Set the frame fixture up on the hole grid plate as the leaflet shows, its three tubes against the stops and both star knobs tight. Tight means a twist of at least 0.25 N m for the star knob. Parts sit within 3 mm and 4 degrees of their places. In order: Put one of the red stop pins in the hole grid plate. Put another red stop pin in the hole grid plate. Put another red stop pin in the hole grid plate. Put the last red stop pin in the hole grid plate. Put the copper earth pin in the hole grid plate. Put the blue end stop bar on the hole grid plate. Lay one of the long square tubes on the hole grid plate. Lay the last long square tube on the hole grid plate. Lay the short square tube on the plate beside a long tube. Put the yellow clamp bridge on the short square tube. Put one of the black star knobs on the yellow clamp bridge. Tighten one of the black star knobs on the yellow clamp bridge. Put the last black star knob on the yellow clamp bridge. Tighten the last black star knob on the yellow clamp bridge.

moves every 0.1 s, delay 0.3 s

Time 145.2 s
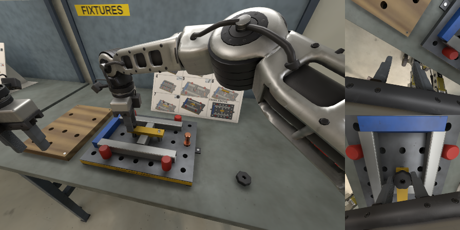C537 R465581336500600500511500599036e526513300 L413570302500600500599500513046e374531243 E494537

R499500499500500500511
hold
R500500500
hold
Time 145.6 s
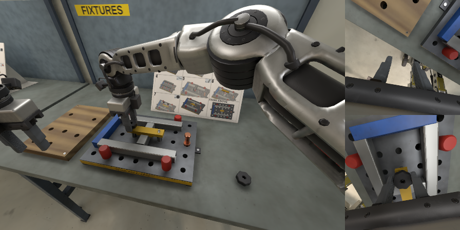C537 R465581336500600500515500599039e526513300 L413570302500600500599500513046e374531243 E494537

R501500501500488500500
R500500501500466500500
R500500500500451500500
R500500500500447500500
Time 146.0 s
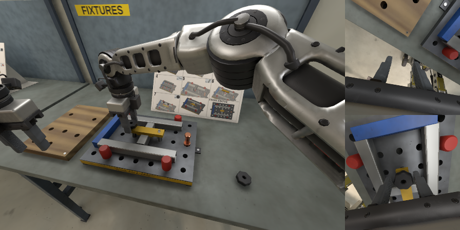C537 R465581335500600500513500599047e526513300 L413570302500600500599500513046e374531243 E494537

R500500500500446500500
R500500500500446500500
R500500500500446500500
R500500500500446500500
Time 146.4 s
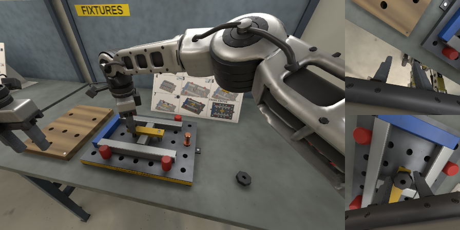C537 R465581336500600500445500583047e527515302 L413570302500600500599500513046e374531243 E494537

R500500500500446500500
R500501500500447500500
R499500500500447500500
R499500500500446500500
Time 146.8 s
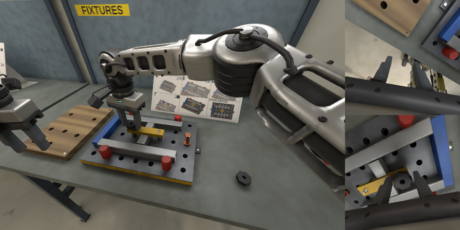C537 R465581336500600500401500517047e529518303 L413570302500600500599500513046e374531243 E494537

R500500500500446500500
R500500501500446500500e500501500
R500500501500446500500
R500500500500446500500
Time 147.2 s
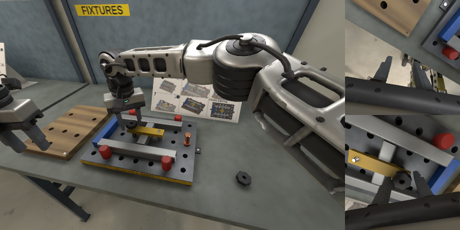C537 R464581336500600500420500440047e529520304 L413570302500600500599500513046e374531243 E494537

R500500500500447500500
R500500500500447500500
R500500500500446500500
R500500500500446500500
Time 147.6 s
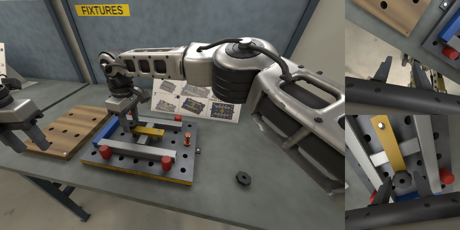C537 R464581336500600500489500401047e529521304 L413570302500600500599500513046e374531243 E494537

R500500500500446500500
R500500501500446500500
R500500500500458500500
R500500500500480500500
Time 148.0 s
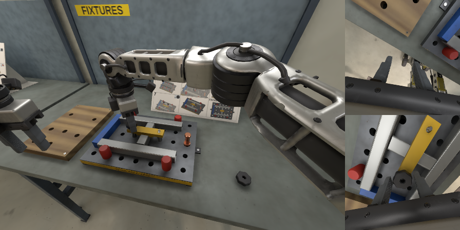C537 R464581336500600500565500424047e529523304 L413570302500600500599500513046e374531243 E494537

hold
hold
R500500500500501500477
hold
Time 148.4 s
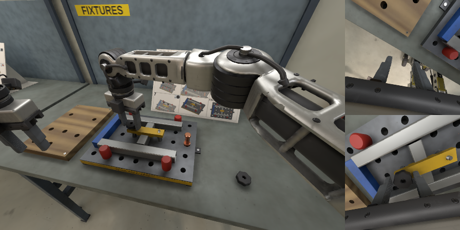C537 R464581336500600500593500463047e529524304 L413570302500600500599500513046e374531243 E494537

hold
hold
hold
hold
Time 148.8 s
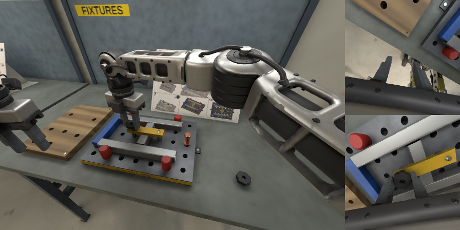C537 R465581336500600500593500462036e529524304 L413570302500600500599500513046e374531243 E494537

R499500500500521500500
R499500501500543500500
R499500501500551500500
R499500501500552500500
R500500501500553500500
R500500501501553500500e500494499
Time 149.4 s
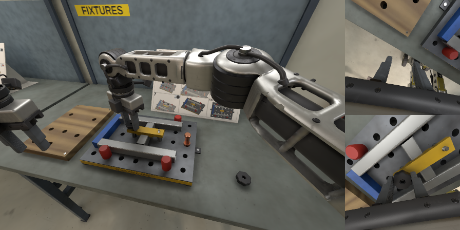C537 R465581336500600500570500429036e529524304 L413570302500600500599500513046e374531243 E494537

R500500501501552500500
R500500501500552500500
R500500501500552500500
R500500501501552500500
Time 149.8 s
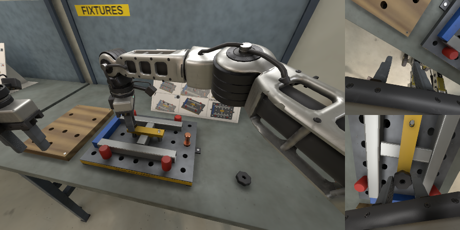C537 R465581336500600500499500400036e529522304 L413570302500600500599500513046e374531243 E494537

R500500500500552500500
R500500500500552500500e498491497
R500500500500551500500
R500500500500551500500
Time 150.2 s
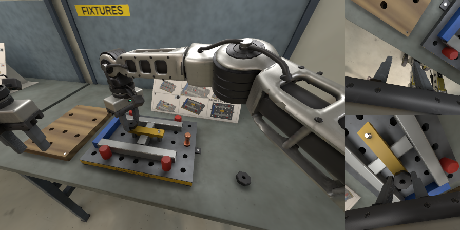C537 R465581336500600500429500430036e529520304 L413571302500600500599500513046e374531243 E494537

R500500500500552499500
R500500500500552499500
R500500499500551500500
R500500499500551500500
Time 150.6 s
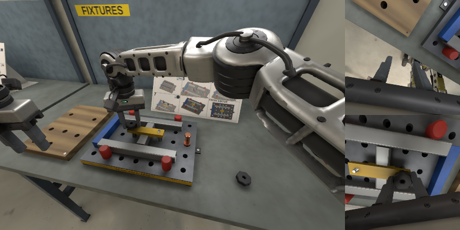C537 R465581336500600500401500510036e528517303 L413570302500600500599500513046e374531243 E494537

R500500499500552500500
R500500499500552500500
R500500499500552500500
R500500499499548500500
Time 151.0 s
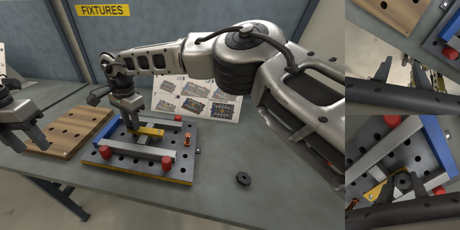C537 R465581336500600500429499571036e528515302 L413570302500600500599500513046e374531243 E494537

R500500499499530500500
hold
R500500499500503500500
hold
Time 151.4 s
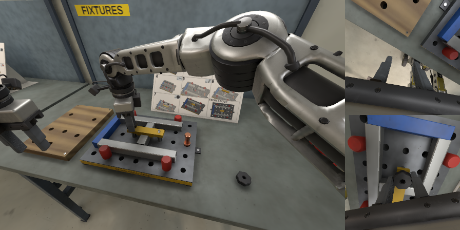C537 R465581336500600500492500600036e527513301 L413570302500600500599500513046e374531243 E494537

hold
R500500499500501500517
hold
R500500500500501500500
R500500501
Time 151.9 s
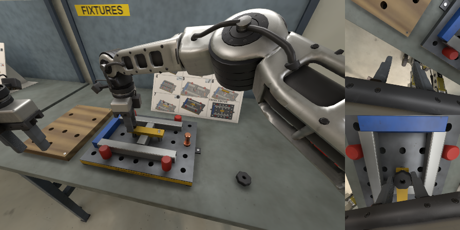C537 R465581336500600501496499600036e527513300 L413570302500600500599500513046e374531243 E494537

R500499500
R500492500
R501485499500499500506
R508480497500496500500
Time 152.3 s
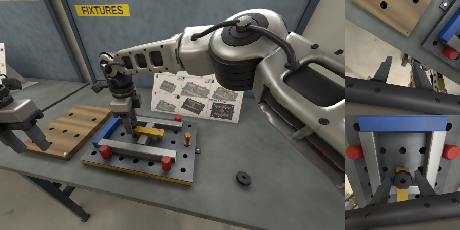C537 R465581336500600500497500600053e527513300 L413570302500600500599500513046e374531243 E494537

R516481493500491500500
R524490490500486500500
R529500487499483500500
R530505486499483500500
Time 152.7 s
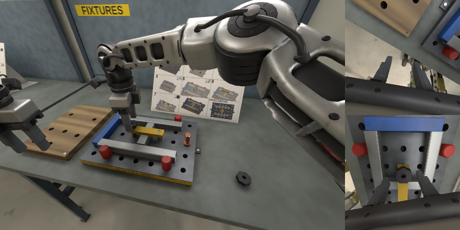C537 R467575335500600500492500600059e531508300 L413570302500600500599500513046e374531243 E494537

R531505486500483500500
R531505487500482500500
R531505487500482500500
R531505486500482499500
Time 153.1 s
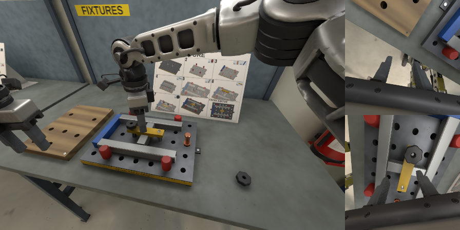C537 R479574329500600500468500595059e547503302 L413570302500600500599500513046e374531243 E494537

R531505486499482499500
R531506486499482500500
R531506487500483500500
R530505487500483499500
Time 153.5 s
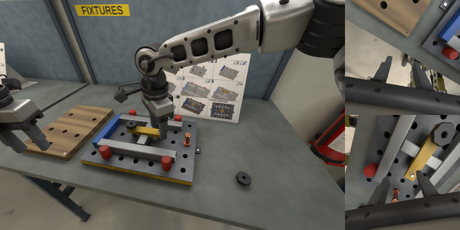C537 R493577323500600501443499582059e561501302 L413570302500600500599500513046e374531243 E494537

R530505486500482499500
R531505486500482500500e530500491
R531505486499482500500
R531506486499483500500
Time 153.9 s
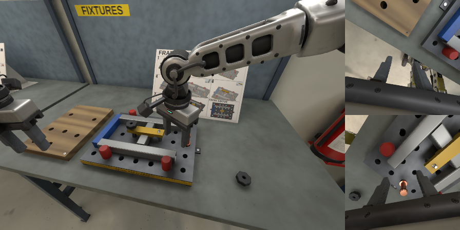C537 R507579317500600500423500564059e575501300 L413570302500600500599500513046e374531243 E494537

R531506487500483500500
R531505487500482499500
R531505486500482499500
R531506486500482500500
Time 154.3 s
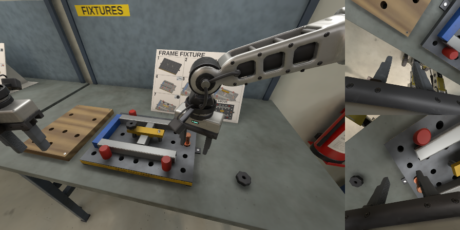C537 R520582311499600500409499541059e589503295 L413570302500600500599500513046e374531243 E494537

R531506487500482500500
R530505487500483499500
R530505486500483499500e528510477
R530505486499483500500e529515474
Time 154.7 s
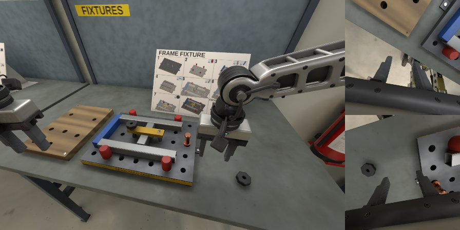C537 R534584305499600500401499514059e603508288 L413570302500600500599500513046e374531243 E494537

R529505487499483500500e529524474
R522504490500487499500e521521480
R514502494500492499500
R507501498500496500500
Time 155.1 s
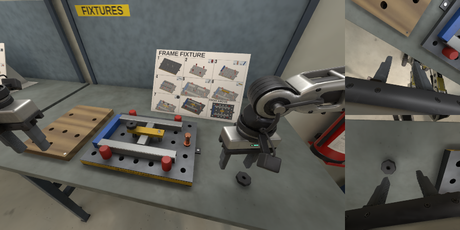C537 R549586299499600500401499485059e616516277 L413570302500600500599500513046e374531243 E494537

hold
hold
hold
R500506500
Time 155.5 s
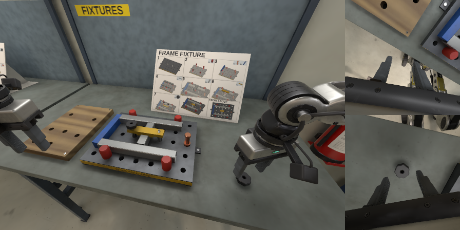C537 R553587297499600500403499477059e620519272 L413570302500600500599500513046e374531243 E494537

R500513499500499500500
R499521500500498500500e499510506
R499525500500498500500e497512508
R500520500e499510505
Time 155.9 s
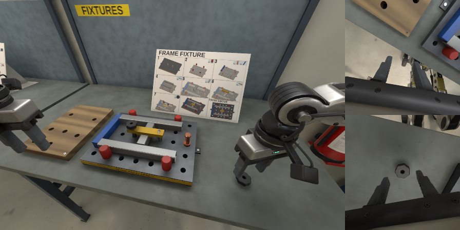C537 R553589297500600500403500477059e619520273 L413570302500600500599500513046e374531243 E494537

R501513500
R500506500
hold
R500500500
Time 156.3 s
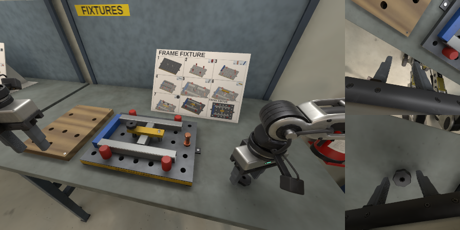C537 R553598297500600500403500475059e619524275 L413570302500600500599500513046e374531243 E494537

R500500500500500500465
hold
hold
hold
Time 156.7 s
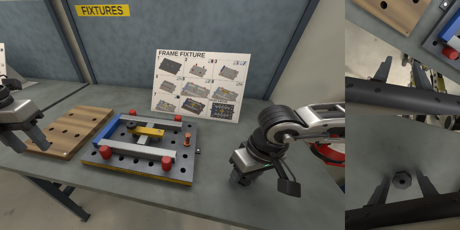C537 R553599297500600500403500475059e619524276 L413571302500600500599500513046e374531243 E494537

hold
hold
R500491500
R497482501500499500500
R487474507500494500500
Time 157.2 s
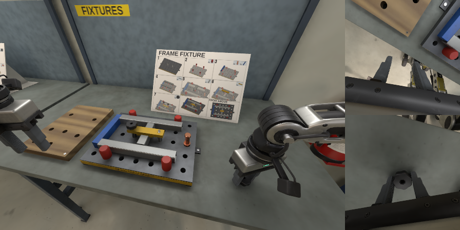C537 R553599297500600500403500475037e619524276 L413571302500600500599500513046e374531243 E494537

R475470515500489499500
R464474521500485499500
R457480523500483500500e460478535
R454484524500482501500e458482532
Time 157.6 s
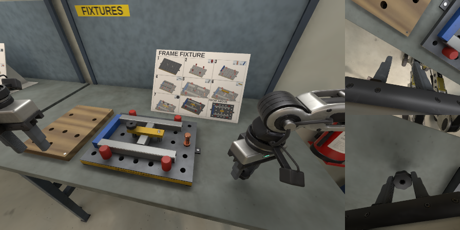C537 R545587302501600500407501464037e615519280 L413571302500600500599500513046e374531243 E494537

R454484524500482501500e458487528
R455485524500482500500
R455485525500482500500
R455484525500481501500
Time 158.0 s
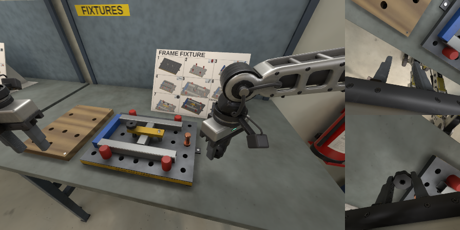C537 R527580311500600500418500443037e596511294 L413570302500600500599500513046e374531243 E494537

R456484524500481501500
R456486524501482501500
R456489524501482500500
R462500521501484500500
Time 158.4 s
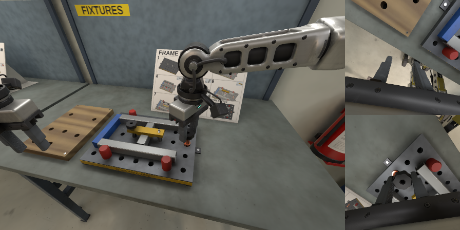C537 R508573321500600499437500422037e577509303 L413570302500600500599500513046e374531243 E494537

R470512516501488501500
R483516510501493501500
R494514504
R500508501
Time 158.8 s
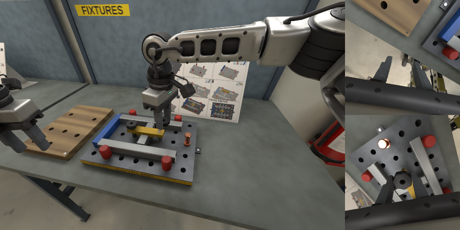C537 R491573330500600500457500410037e559513307 L413570302500600500599500513046e374531243 E494537

hold
hold
hold
R500502501
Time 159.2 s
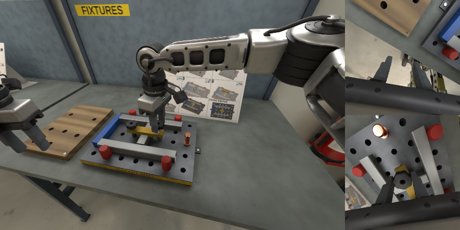C537 R489577331500600500459500409037e557515308 L413570302500600500599500513046e374531243 E494537

R499505501
R499507500
R500506500
R500504500
R500503500
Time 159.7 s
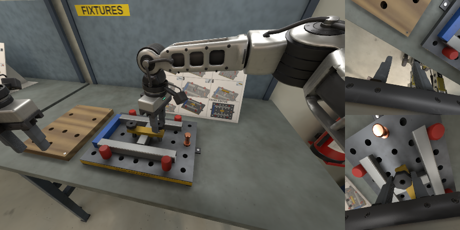C537 R489578331500600500459500409037e557516308 L413570302500600500599500513046e374531243 E494537

hold
hold
hold
hold
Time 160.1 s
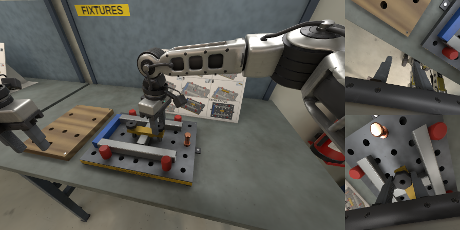C537 R489580331500600500459500409037e557516308 L413570302500600500599500513046e374531243 E494537

R500500500500522500500e499493498
R500501500500544500500
R500501500500551500500
R500501500500552500500
R500501500500552500500
R500500500500552500500
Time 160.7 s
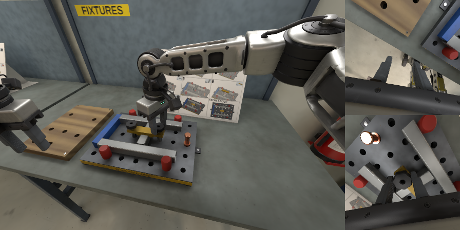C537 R489580331500600500426500433037e557513307 L413570302500600500599500513046e374531243 E494537

R500500500500552500500
R500501500500552500500e495489496
R500501500500552500500
R500501500500552500500
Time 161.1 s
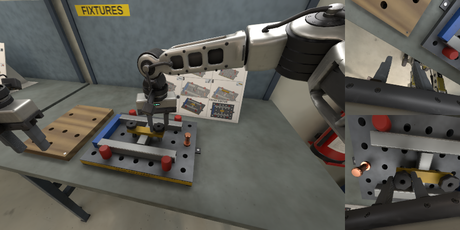C537 R489580331500600500401500515037e555510306 L413570302500600500599500513046e374531243 E494537

R500501500500552500500
R500501500500552500500
R500500500500552500500
R500500500500549500500
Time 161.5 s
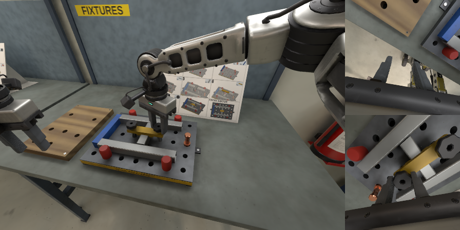C537 R489580331500600500433500575037e553506304 L413570302500600500599500513046e374531243 E494537

R500500500500531500500
hold
hold
R500500500500500500500
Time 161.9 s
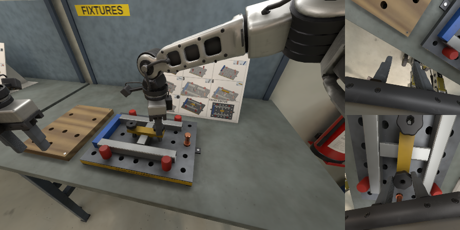C537 R489580331500600500500500600037e551502303 L413570302500600500599500513046e374531243 E494537

R500500500500500500510
hold
hold
hold
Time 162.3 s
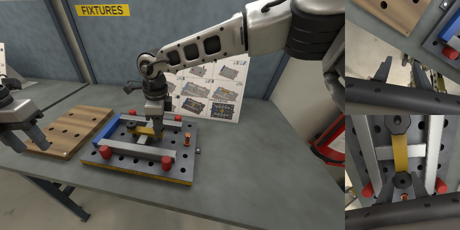C537 R489580331500600500504500600047e551502302 L413570302500600500599500513046e374531243 E494537

R500500500500496500500
R500500500500478500500
R500500500500458500500
R500500500500449500500
R500501500500448500500
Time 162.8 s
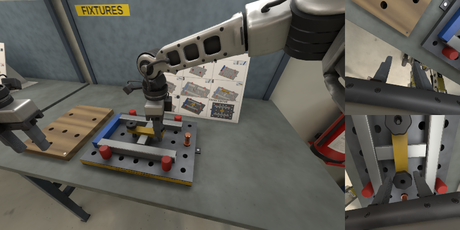C537 R489580331500600500489500599047e552503303 L413570302500600500599500513046e374531243 E494537

R501500500500447500500e503508504
R500500500500447500500
R500500500500447500500
R500500500500447500500
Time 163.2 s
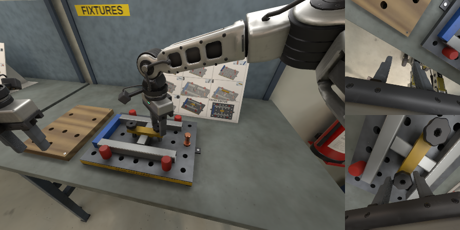C537 R489580331500600500429500571047e554507305 L413570302500600500599500513046e374531243 E494537

R500500501500447500500
R500500500500447500500
R500500500500448500500
R500500500500448500500
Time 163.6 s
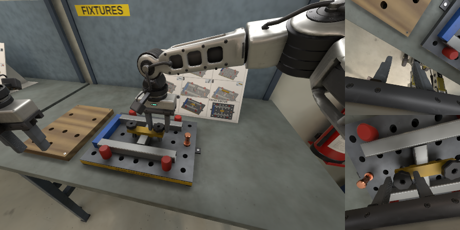C537 R489580331500600500401500488047e556512307 L413570302500600500599500513046e374531243 E494537

R500500500500447500500e502504501
R500500500500447500500
R500500500500447500500
R500501500500447500500
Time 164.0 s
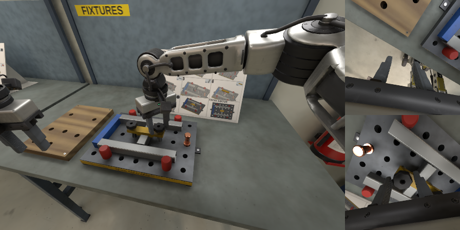C537 R489580331500600500432500427047e557515308 L413570302500600500599500513046e374531243 E494537

R500500500500447500500
R500500500500447500500
R500500500500447500500
R500500500499448500500
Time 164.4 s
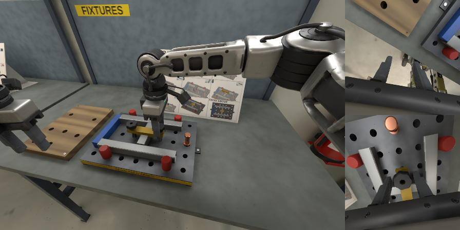C537 R489580331500600500505500400047e557518308 L413570302500600500599500513046e374531243 E494537

R500500500500448500500
R500501500500447500500e501501500
R500500500500447500500
R500499500500447500500
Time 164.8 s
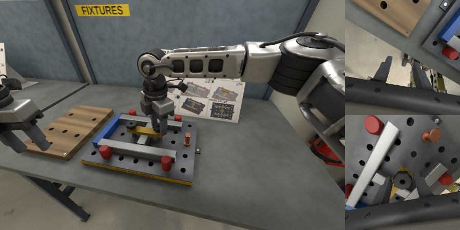C537 R489580331500600500575500434047e558521309 L413570302500600500599500513046e374531243 E494537

R500500500500447500500
R500500500500447500500
R500500500500447500500
R500500501500451500500
